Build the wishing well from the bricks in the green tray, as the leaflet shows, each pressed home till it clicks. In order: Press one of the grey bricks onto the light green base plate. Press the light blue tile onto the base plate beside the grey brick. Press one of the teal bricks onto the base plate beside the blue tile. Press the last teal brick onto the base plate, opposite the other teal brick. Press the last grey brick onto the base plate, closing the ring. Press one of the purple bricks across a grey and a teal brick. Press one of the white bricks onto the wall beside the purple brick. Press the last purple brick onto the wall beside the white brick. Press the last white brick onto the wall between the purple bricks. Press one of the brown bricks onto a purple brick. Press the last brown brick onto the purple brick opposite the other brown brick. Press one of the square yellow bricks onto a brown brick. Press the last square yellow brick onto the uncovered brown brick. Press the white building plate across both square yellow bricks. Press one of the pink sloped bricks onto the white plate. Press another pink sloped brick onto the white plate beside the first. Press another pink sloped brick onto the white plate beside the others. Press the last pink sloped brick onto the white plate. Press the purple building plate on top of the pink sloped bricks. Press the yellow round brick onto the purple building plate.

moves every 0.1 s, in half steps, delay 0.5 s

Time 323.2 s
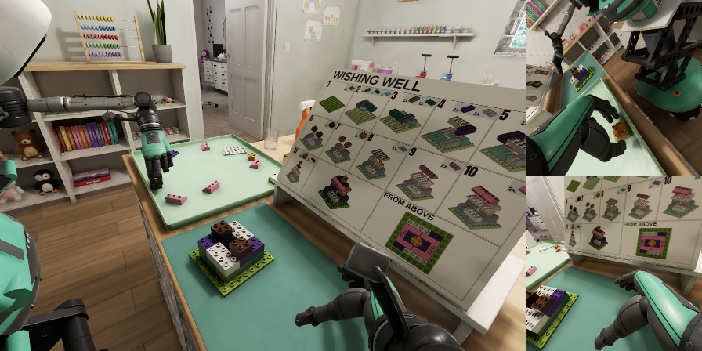C528 R529581303451572549571500570096t515488623i521606624m504606625r487607622l472604602e492532191 L423590399500600500454500589041t515481624i524425626m506425625r490460566l479461559e338539395

L498494497500510500500t500495500i500506500m500505500
Lt500495500m500505500
Lt500495500i500506500m500505500
Lt500496500i500506500m500505500
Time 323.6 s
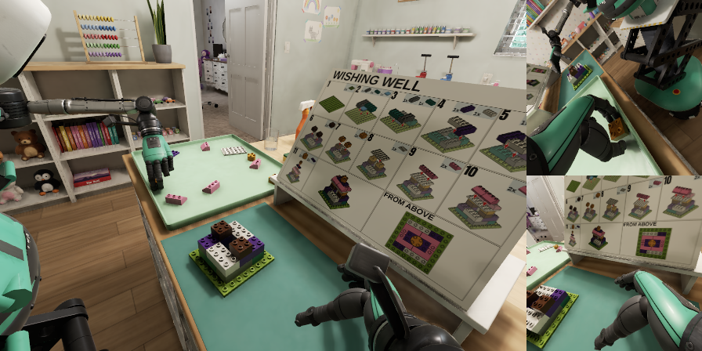C528 R529581303451572549571500570096t515488623i521606624m504606625r487607622l472604602e492532191 L423592399499600500454500589041t515481624i524425626m506425625r490460566l479461559e338539395

Lt500501500i500506500m500505500
Lt500497499i500502499m500501499
Lt501490498i499503499m500502499r500500498l500499499
Lt502483496i499504498m500503498r500500497l500500497
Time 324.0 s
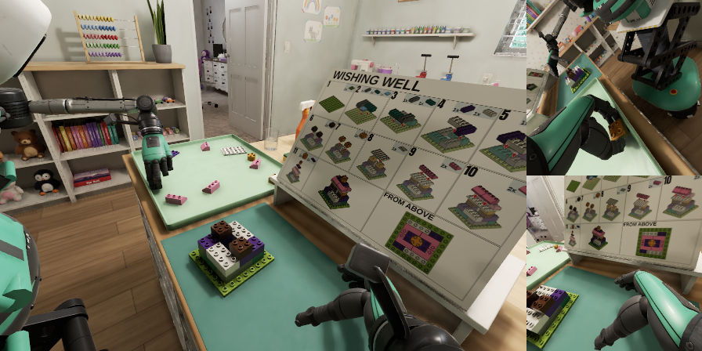C528 R529581303451572549571500570096t515488623i521606624m504606625r487607622l472604602e492532191 L423591399499600500458500591031t515476624i524431626m506430625r490460566l479461559e339539395

Li499506498m500505498l501500497
Lt501485497i499508498m500507498r500500497l501500497
Lt501486497i499509498r500500497l501499498
Lm499507498l500500498
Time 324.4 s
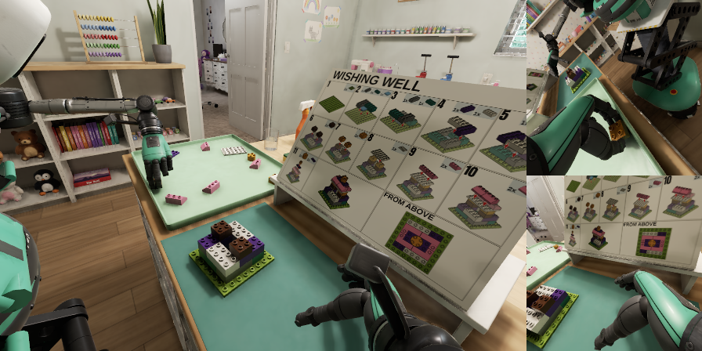C528 R529581303451572549571500570096t515488623i521606624m504606625r487607622l472604602e492532191 L423591399499600500458500591029t515476624i524433626m506432625r490460565l479461559e339539395

Lr500500497l500500498
hold
hold
L500494500i499508498r500499498l500499498
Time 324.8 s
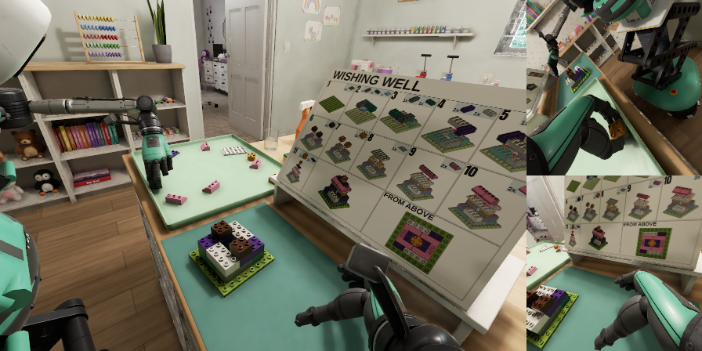C528 R529581303451572549571500570096t515488623i521606624m504606625r487607622l472604602e492532191 L423591399499600500458500591027t515474624i524433625m507432625r490460562l480461556e339539395

L500490500
L500484500
L500478500r499499499l500499499
L500474500
L500474500
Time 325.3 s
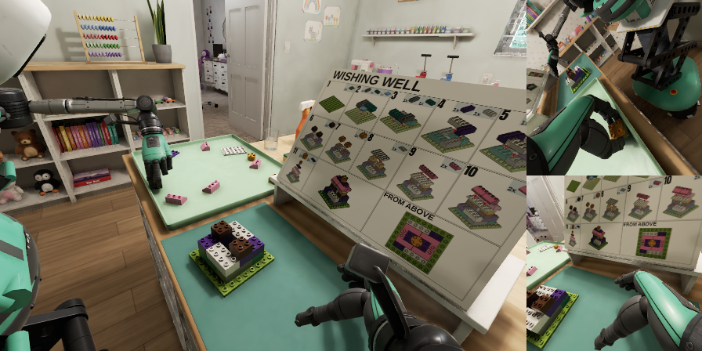C528 R529581303451572549571500570096t515488623i521606624m504606625r487607622l472604602e492532191 L423591399499600500458500591027t515475624i524433625m506432625r491460559l479461553e339539395

L500482500r500499499l500499500
hold
hold
hold
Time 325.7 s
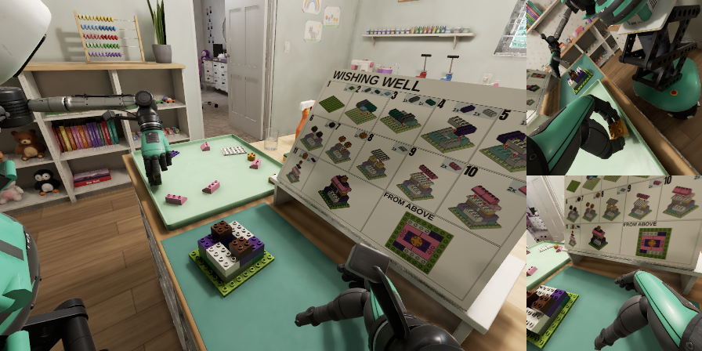C528 R529581303451572549571500570096t515488623i521606624m504606625r487607622l472604602e492532191 L423588399499600500458500591027t515475624i524433625m506432625r490459557l479459551e339539395

hold
L503494495t501483495i499509497m500508497r500499500
L510488490t502476492i499513496m500511496
L520478480t502475492m500512496
L529468469t502475492i498514497
L544464458500496500500t502475492e525488513
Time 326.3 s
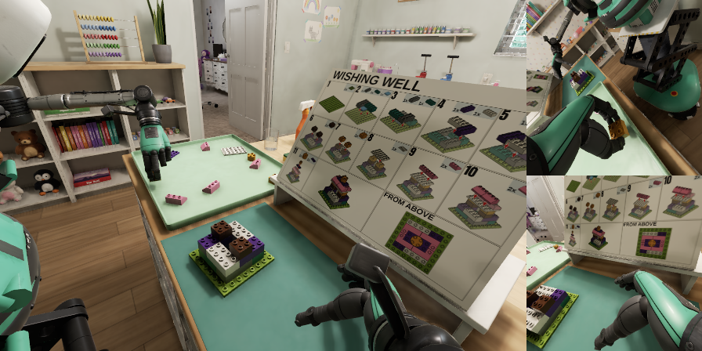C528 R529581303451572549571500570096t515488623i521606624m504606625r487607622l472604602e492532191 L423585399499600500458500591027t515475624i524433625m506432625r490458556l478458551e339538395

L553468448500492500500
L562476439500488500500
L564482435500486500500
L565484434499484498500
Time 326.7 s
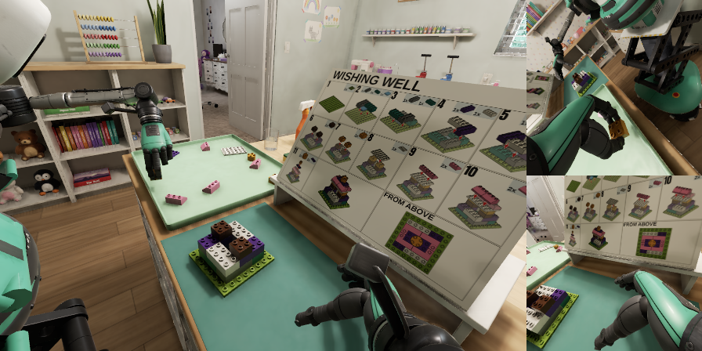C528 R529581303451572549571500570096t515488623i521606624m504606625r487607622l472604602e492532191 L427580395499600500458500591026t515474624i524433625m507433625r490457556l478458551e341538396

L565484434500484497500e548488516
L565484434500484497500e552484515
L564484435500486500500e558486513
L564480435499486498500e563484509
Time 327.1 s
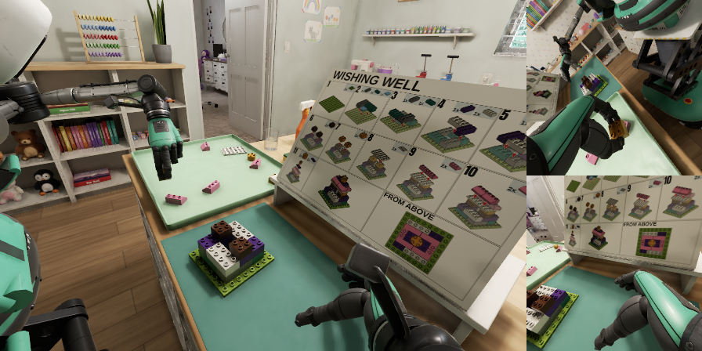C528 R529581303451572549571500570096t515488623i521606624m504606625r487607622l472604602e492532191 L440575383498600500451499587026t514474624i523434626m507433625r490457556l478458551e349536400

L564482432500484497500e565482505
L564488432500484497500e569482504
L565488434499486498500e571478500
L564500435500490500500
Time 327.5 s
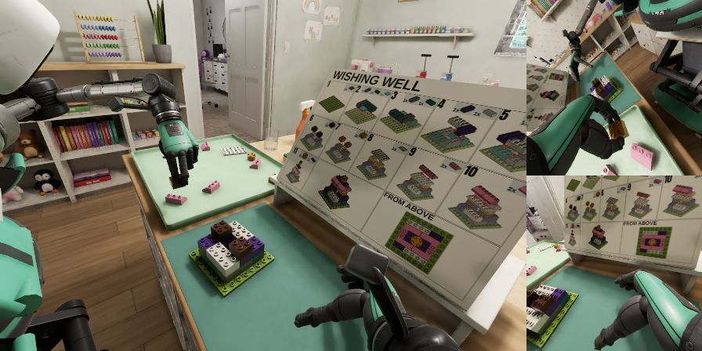C528 R529581303451572549571501570096t515488623i521606624m504606625r487607622l472604602e492533191 L454572369498600500441499581026t514474624i523434626m507433625r490457556l478458551e361534403

L565498437t504474491i499514495m499512495r500500499
L556508441499498498500
L546510451
L533516467e540496489
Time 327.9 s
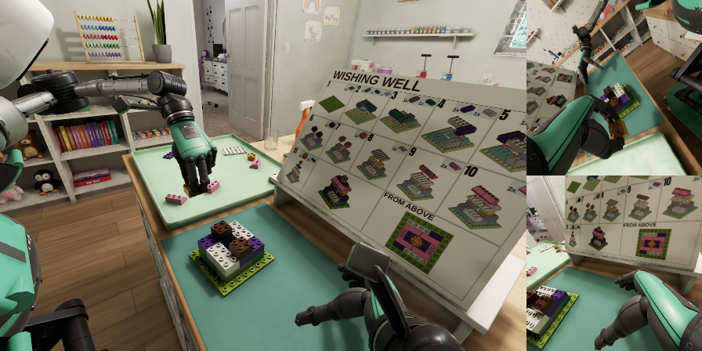C528 R528582303450572549571501570096t515488623i521606624m504606625r487607622l472604602e492533191 L467569354498600500433499574026t514474624i523434626m507433625r490457556l478458551e377530404

L521520481
L511518491
L503514495
L502508499
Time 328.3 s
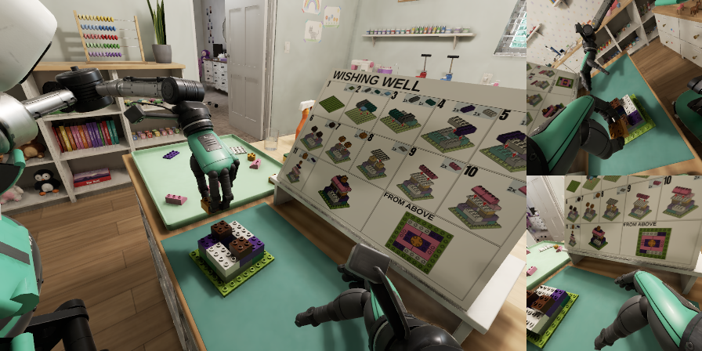C528 R529581303451572549571500570096t515488623i521606624m504606625r487607622l472604602e492533191 L479569343498600500431499573026t515474624i524434626m506433625r490457556l478458551e389528402

hold
hold
hold
hold
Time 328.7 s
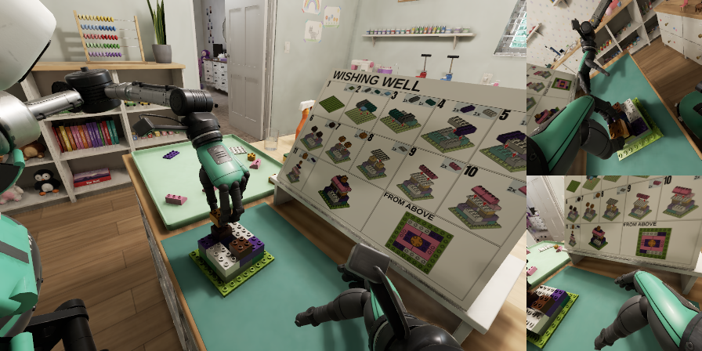C528 R529581303451572549571500570096t515488623i521606624m504606625r487607622l472604602e492533191 L483574339499600500431500573026t515474624i525434625m506433625r490457556l478458551e396528400

L499502498500498497500
hold
L500502500
L500504500
L500506500500498500500
L500504500
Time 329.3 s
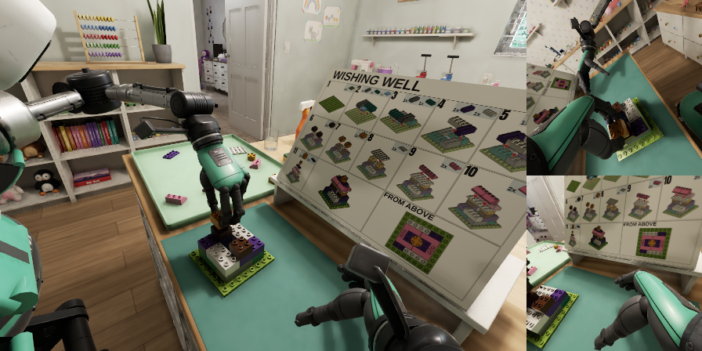C528 R529581303451572549571500570096t515488623i521606624m504606625r487607622l472604602e492533191 L483574339499600500431500572026t515474624i525434625m506433625r490457556l478458551e396528401

L500502500
L499502498
L499504498
L500506500
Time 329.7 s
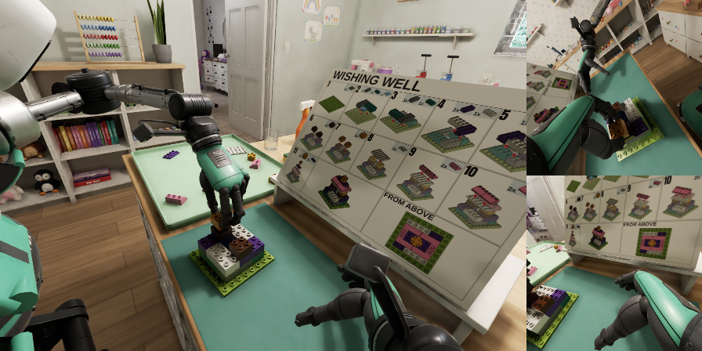C528 R529581303451572549571500570096t515488623i521606624m504606625r487607622l472604602e492533191 L483575339500600500430500572026t515474624i525434625m506433625r490457556l478458551e396529401

L500500500
hold
hold
hold
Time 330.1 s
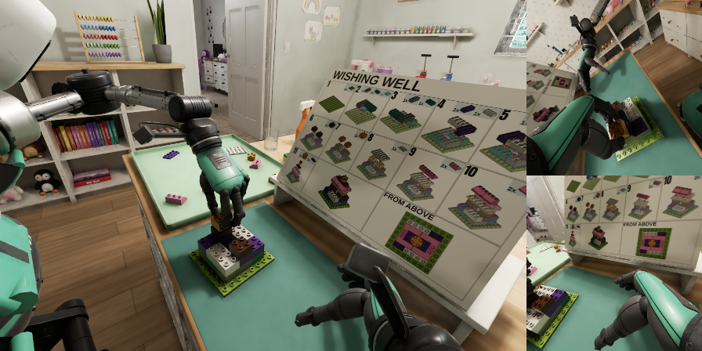C528 R529581303451572550571500570096t515488623i521606624m504606625r487607622l472604602e492533191 L483576339501600500430501571026t515474624i524434625m506433625r490457556l478458551e396529401

hold
hold
L499500498499500498500
L499500498498500497500
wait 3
L500506500
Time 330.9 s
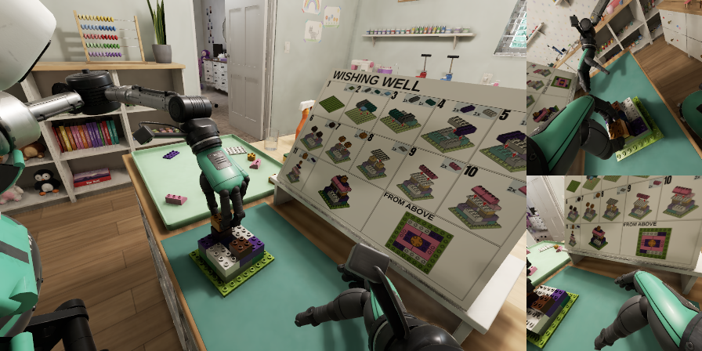C528 R529581303451572549571500570096t515488623i521606624m504606625r487607622l472604602e492533191 L483576339500600500430501571026t515474624i525434625m506433625r490457556l478458551e395529401

L500512500
L500514500
L500518500
hold
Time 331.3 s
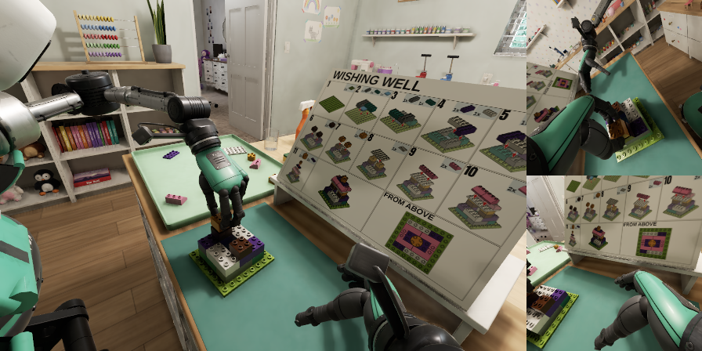C528 R529581303451572549571500570096t515488623i521606624m504606625r487607622l472604602e492533191 L483575338502600499430502571026t515474624i525434625m506433625r490457556l478458551e395529401

L498520501
hold
hold
L498520501
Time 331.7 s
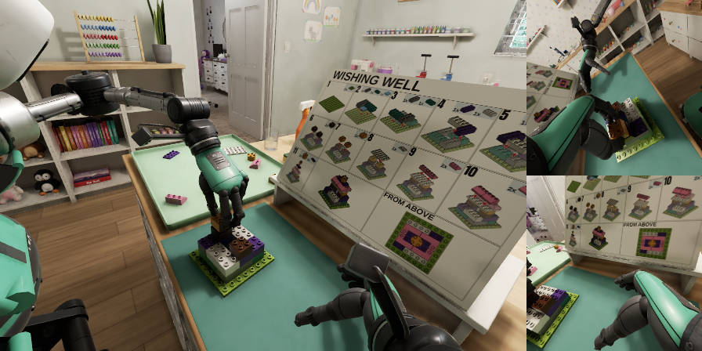C528 R528581303451572550571500570096t515488623i521606624m504606625r487607622l472604602e492532191 L483576338502600499430502571026t515474624i525434625m506433625r490457556l478458551e395530401

L498522501
hold
hold
L498520501
hold
L497520500
hold
L497518500
hold
L496520498
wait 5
L500504500500500500500
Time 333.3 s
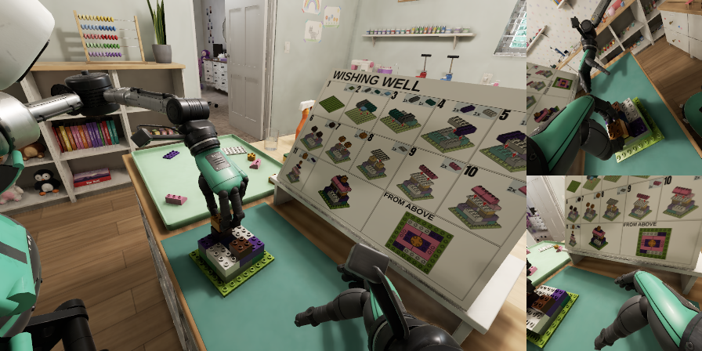C528 R528581303451572550571500570096t515488623i521606624m504606625r487607622l472604602e492533191 L483576338503600499430503571025t515474624i524434625m506433624r490457556l478458551e395530401

L497506500500498503500
L497504500
L497498500
Lt502474492i498513496
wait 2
L501498502500498500500
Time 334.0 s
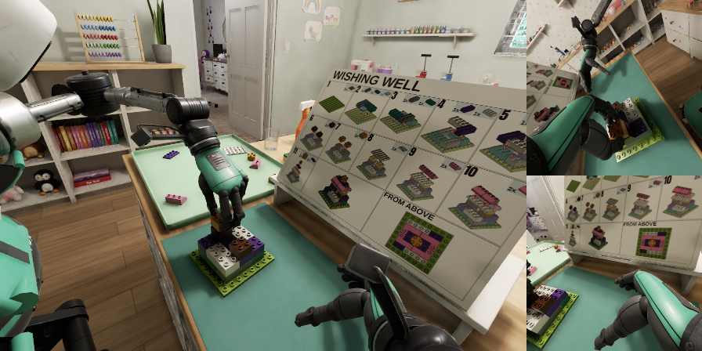C528 R529581303451572549571500570096t515488623i521606624m504606625r487607622l472604602e492533191 L483576338502600499429502570026t515475624i524434625m506433625r490457556l478458551e395530401

hold
hold
hold
L500502500
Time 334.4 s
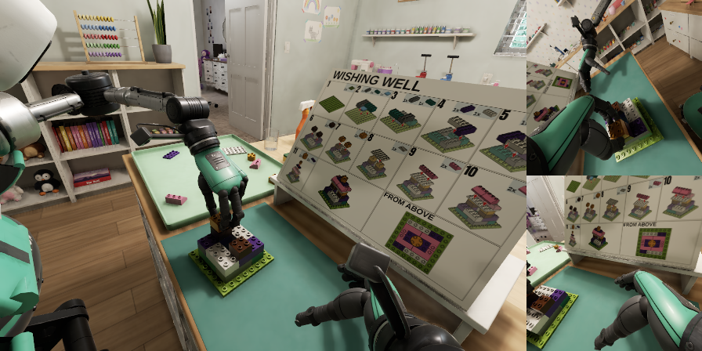C528 R529581303451572550571500570096t515488623i521606624m504606625r487607622l472604602e492533191 L483576338501600499429502570026t515475624i524434625m506433625r490457556l478458551e395530401

L500508500
L500514500
L500516500
L500518500500500500500
L500518500
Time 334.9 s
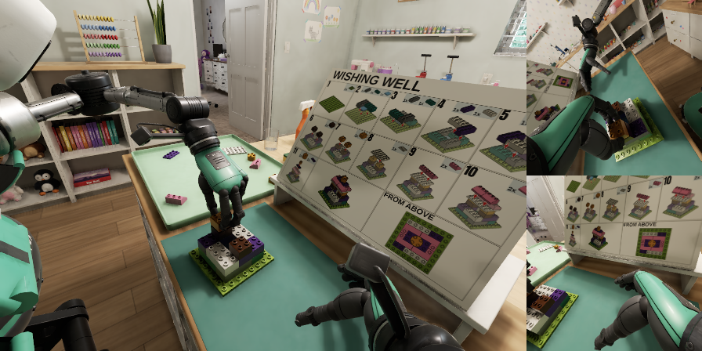C528 R529581303451572550571500570096t515488623i521606624m504606625r487607622l472604602e492533191 L483576338501600499428502570026t514475624i524434625m506433625r490457556l478458551e395530401

L498518501
hold
L500520500
L500522500
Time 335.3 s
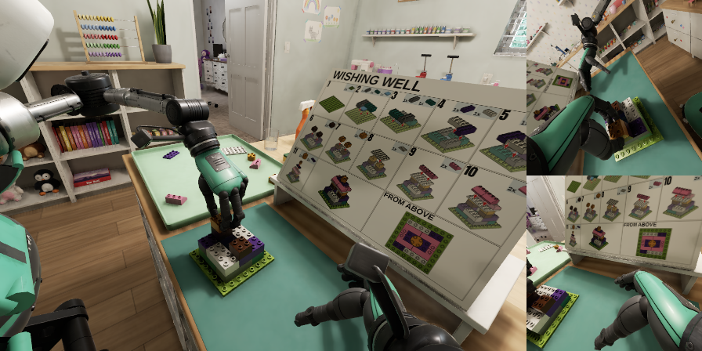C528 R528581303451572550571500570096t515488623i521606624m504606625r487607622l472604602e492532191 L483577338502600499428502570026t514475624i524434625m506433625r490457556l478458551e395530401

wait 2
L501506502
L500508500
L500506500
L498502501
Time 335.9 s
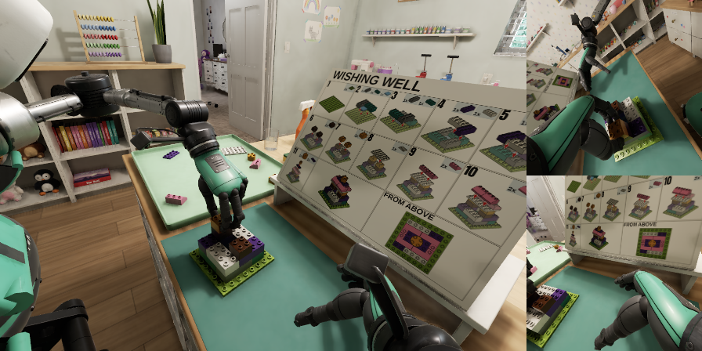C528 R528581303451572550571500570096t515488623i521606624m504606625r487607622l472604602e492532191 L483577338503600499428503570026t514475624i524435625m506434624r490457556l478458551e395531401

L500502500
L500502500
hold
hold
L500500500t501487497i499506498m500506498
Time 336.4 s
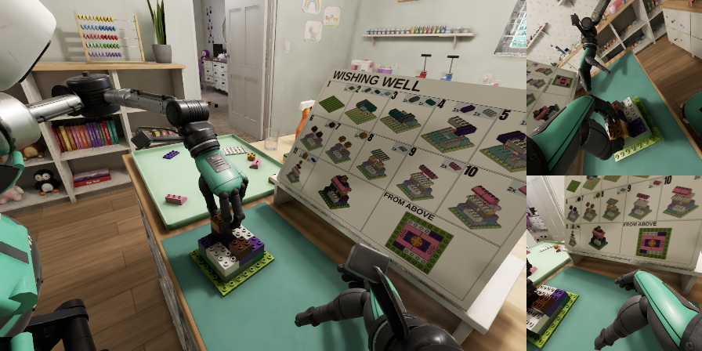C528 R529581303451572550571500570096t515488623i521606624m504606625r487607622l472604602e492533191 L483577338502600499428502570026t514475624i524434625m506433625r490457556l478458551e395531401

Lt500499500i500500501m500501500
L500498500t500501500i500499500m500499500
L500496500t500501500i500499500m500498500
L498492501t500502500i500498500m500498500
L498486501t500502500i500497500m500498500
L500482500t500504500i500496500m500497500
L500480500t500503500
L500478500t501501500i500497500r500502504l501502502
L500482500i499498500m500499500r500501504l500502505
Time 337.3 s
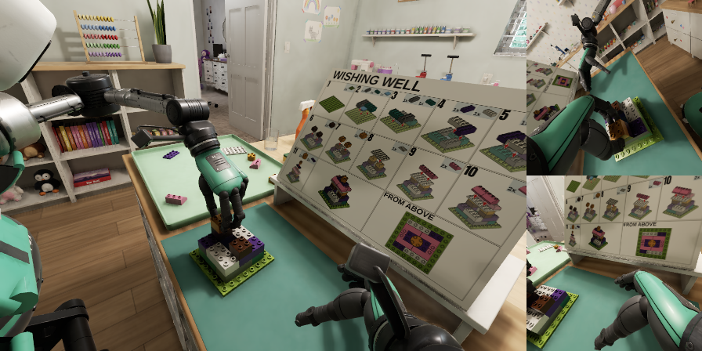C528 R529581303451572550571500570096t515488623i521606624m504606625r487607622l472604602e492533191 L483576338502600499428502570030t514477624i525432625m507431625r490457556l478458551e395530401

L499490498r500502507l500501504
Ll500501503
Lm500499500r500500504l500500502
Lr500500502
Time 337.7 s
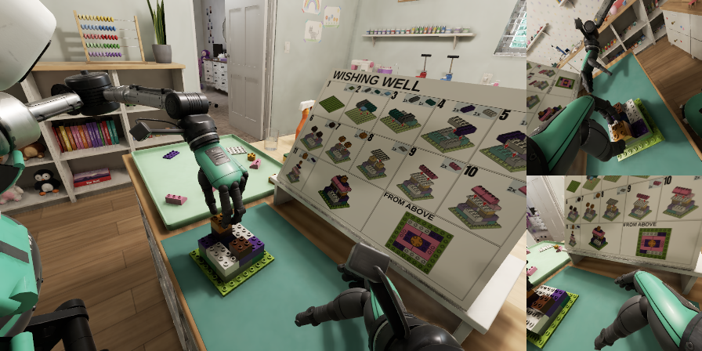C528 R529581303451572550571500570096t515488623i521606624m504606625r487607622l472604602e492533191 L483572339502600499428502570037t514480624i525428626m507428625r490457556l478458551e394529401

L500498503t500501500i500499500m500498500r500500502l500500502
L498498507
L495496517i500499500r500500502l500500502
L490494533t500501500
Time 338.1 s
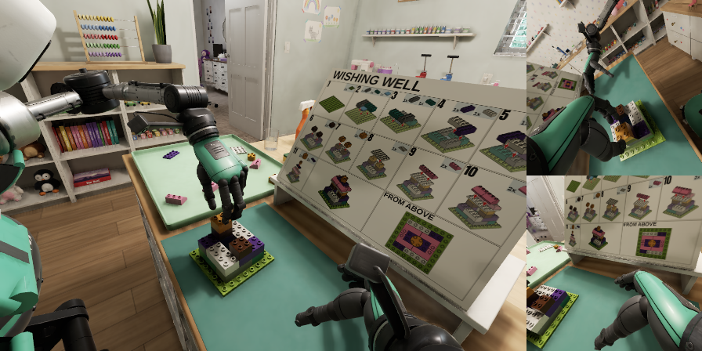C528 R529581303451572550571500570096t515488623i521606624m504606625r487607622l472604602e492533191 L483571338502600499428502570038t515480624i524427626m507427625r490460563l478460556e395528401

L490494549l501500501e469500506
L494498571503498500500
L501504588
L505510598503498500500
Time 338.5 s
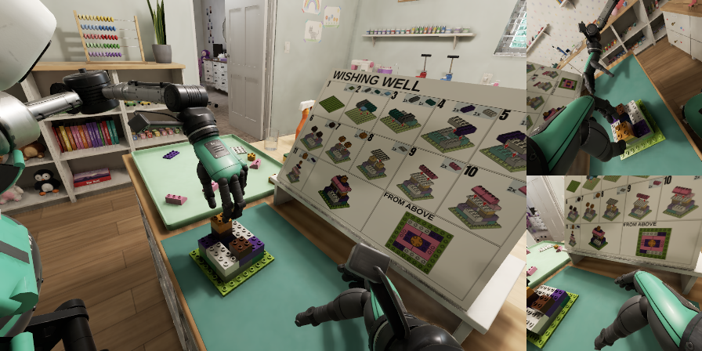C528 R529581303451572550571500570096t515488623i521606624m504606625r487607622l472604602e492533191 L482570340502600499428502570040t515480624i524426626m507425625r490460565l478461558e394529401

L506510599
L504508596503498500500
L504508596504496499500e487504503
L513510591e501502502
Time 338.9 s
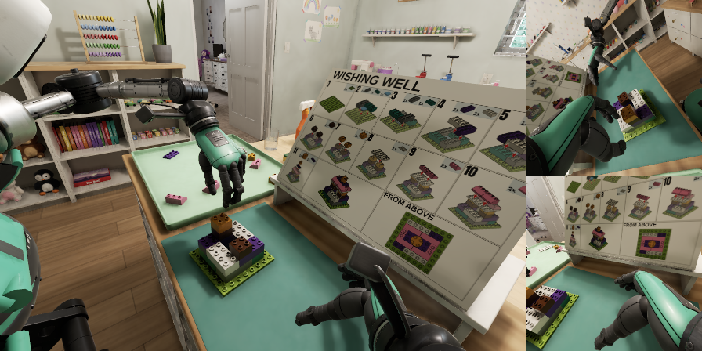C528 R529581303451572550571500570096t515488623i521606624m504606625r487607622l472604602e492532191 L481570355502600500428502569041t515481624i524426626m507425625r490459566l479461559e387530403

L528512587504498499500e522506498
L549516576503498498500e543508494
L563520568503498498500
L569524563502496499500
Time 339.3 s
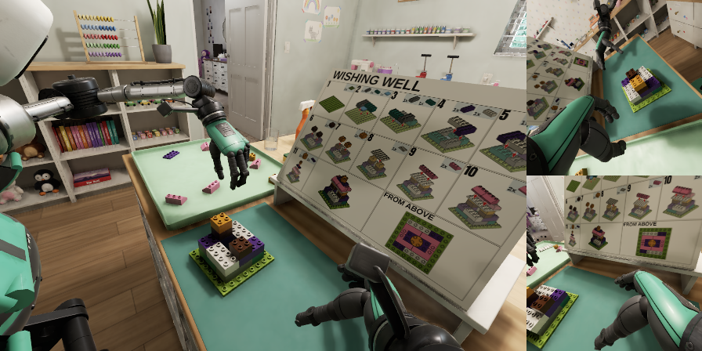C528 R529581303451572550571500570096t515488623i521606624m504606625r487607622l472604602e492532191 L482572376502600502427501568041t515481624i524426626m507425625r490459566l479461559e383533404

L569522563503496498500
L571524561
L571526559503498498500
L563532545
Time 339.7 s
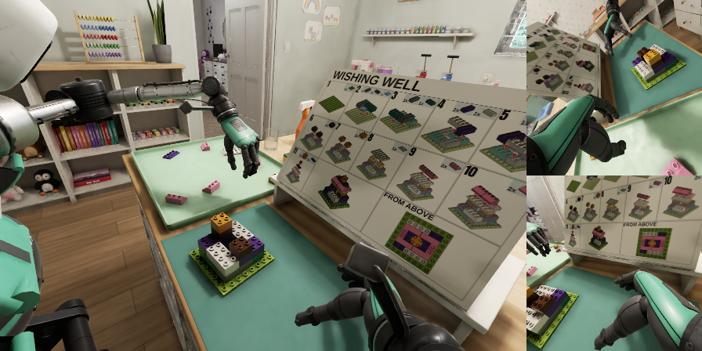C528 R529581303451572549571500570096t515488623i521606624m504606625r487607622l472604602e492533191 L492575393503600503426500567041t515481624i524426626m507425625r490459566l479461559e392535402

L549540530
L528542516
L515538506
L507528502
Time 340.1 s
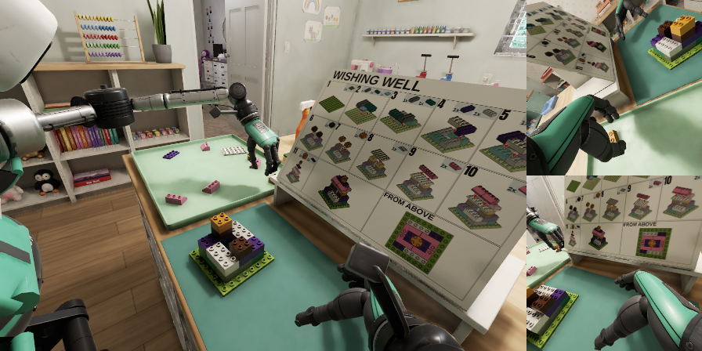C528 R529581303451572549571500570096t515488623i521606624m504606625r487607622l472604602e492533191 L506581407504600504424501565041t515481624i524426626m507425625r490459566l479461559e411538395

L503516500
L500508500
hold
hold
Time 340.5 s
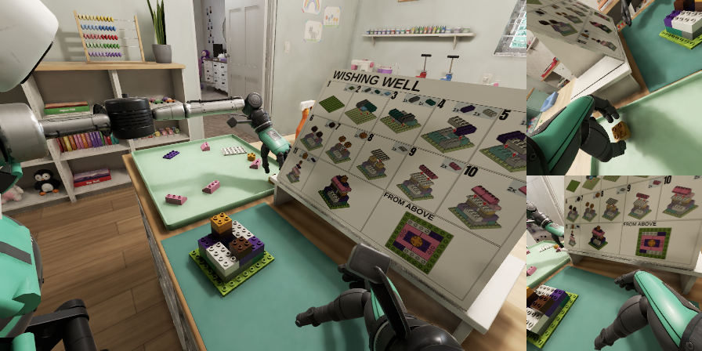C528 R529581303451572549571500570096t515488623i521606624m504606625r487607622l472604602e492533191 L513589411504600504424501565041t515481624i524426626m507425625r490459566l479461559e424541386

hold
L498498501t500495500i500506500m500505500
L498496501
Li500506500m500505500
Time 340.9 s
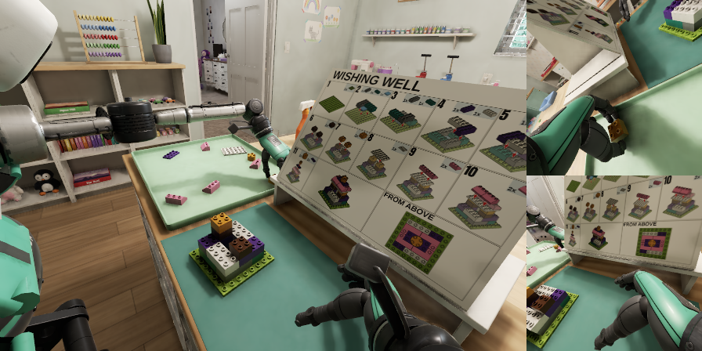C528 R529581303451572549571500570096t515488623i521606624m504606625r487607622l472604602e492533191 L514592411505600505424500565041t515481624i524426626m507425625r490459566l479461559e424542385

Lt500496500i500506500m500505500
L499498498t500496500i500506500m500505500
Lt500501500i500501500m500505500
Lt501496499i500502499m500501499r500500499
Lt501490498i499504499m499502499r500500498l500500499
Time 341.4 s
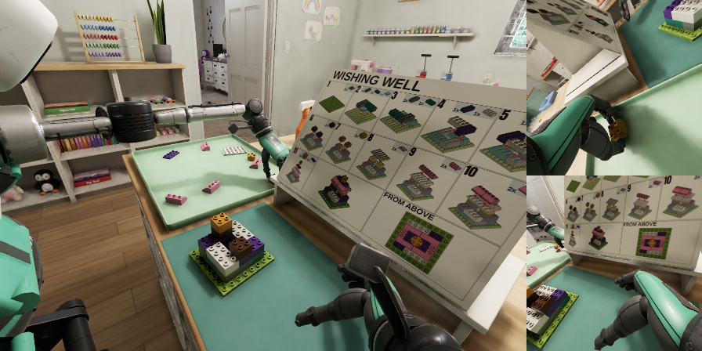C528 R529581303451572549571500570096t515488623i521606624m504606625r487607622l472604602e492533191 L513591411505600505424500565031t515477624i524431626m507430625r490459566l479461559e424542385

Lt501484496i499507498m499504498r500500497l500500497
Li499508498m499506498r500500497
Lt501485497i499509498m500507498r500500497
Lr500500497l501499498
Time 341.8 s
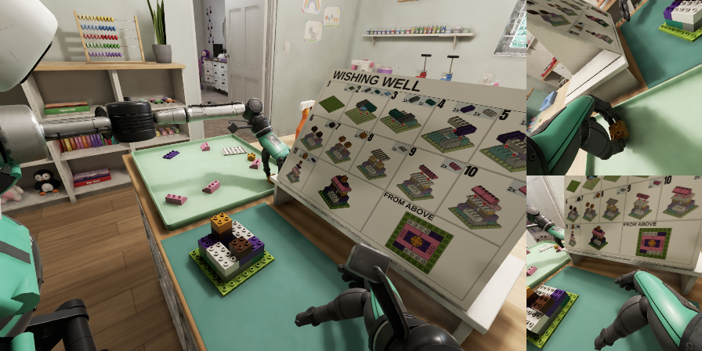C528 R529581303451572549571500570096t515488623i521606624m504606625r487607622l472604602e492533191 L513591411505600505424500565029t515478625i524434626m507433626r490459566l479461559e423542386

Lr500500497l501499498
Lr500500497l500499498
hold
Lr499500497l500500498
hold
